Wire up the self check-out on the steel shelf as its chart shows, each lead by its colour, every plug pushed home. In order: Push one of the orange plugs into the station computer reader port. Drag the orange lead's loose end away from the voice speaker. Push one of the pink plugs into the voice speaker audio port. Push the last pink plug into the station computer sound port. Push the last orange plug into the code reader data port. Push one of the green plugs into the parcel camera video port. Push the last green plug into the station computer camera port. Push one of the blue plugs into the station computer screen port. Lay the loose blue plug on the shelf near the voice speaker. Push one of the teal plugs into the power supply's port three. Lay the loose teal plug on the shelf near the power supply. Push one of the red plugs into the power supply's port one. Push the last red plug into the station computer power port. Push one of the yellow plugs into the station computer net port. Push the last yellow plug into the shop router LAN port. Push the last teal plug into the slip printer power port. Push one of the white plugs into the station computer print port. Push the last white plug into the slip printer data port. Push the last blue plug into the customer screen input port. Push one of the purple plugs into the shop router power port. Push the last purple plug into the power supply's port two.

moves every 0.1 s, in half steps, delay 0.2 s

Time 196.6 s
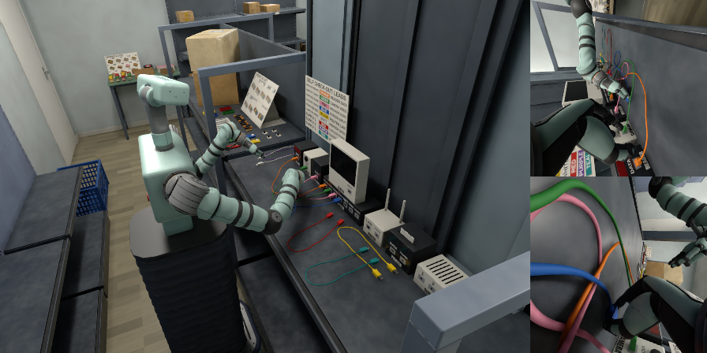C532 R519715571550570551428500570009t512522605i513550605m506538552e489682467 L480688601557572540442500582014t513479604i513442605m505463562e395705595

Rt500498500i499503500
Rt500498500i499504501
Rt501495500i500509501m500500501
Rt501494500i500514501m500500502
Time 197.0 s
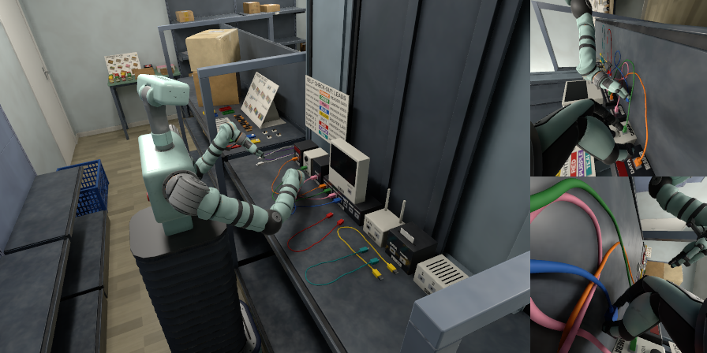C532 R520715571550570551428500570013t512519605i513550604m506538552e489682467 L481688601557572540442500582014t513479604i513442605m505463562e395705595

Rt501496500i500516501m500499506
Ri500513500m500500505
Ri500510500m500500505
Rm500500505
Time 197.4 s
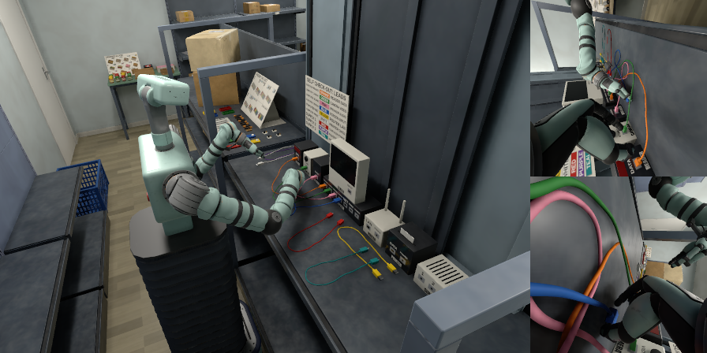C532 R520715571550570551428500570023t512514605i512564605m506537557e489682467 L480688601557572540442500582014t513479604i513442605m505463562e395705595

Rt501502500i500502500
Ri500496500
hold
Ri500495500
Ri501499500
